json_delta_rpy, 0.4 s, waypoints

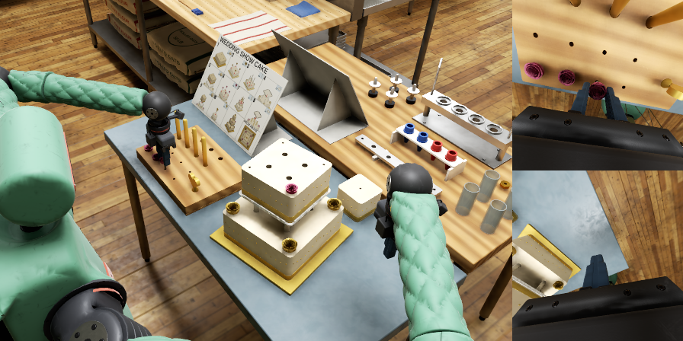R 697 -342 265, 0 0 -100, -26 -97 0, 0. L 523 444 85, 0 0 -100, -1 -100 0, 29. Base. Camera 16 -749 1151, 45 60 -66, 81 -59 1

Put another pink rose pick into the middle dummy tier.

{"right": {"position": {"x": -0.3, "y": -0.3, "z": 0.1}, "rotation": {"roll": 0.1, "pitch": 0.0, "yaw": 0.0}}, "left": {"position": {"x": 15.9, "y": -31.7, "z": 96.5}, "rotation": {"roll": 0.0, "pitch": -0.1, "yaw": 0.0}, "grip": 0.19}, "base": {"forward": -0.1, "left": 0.0, "turn_left": 0.0}}
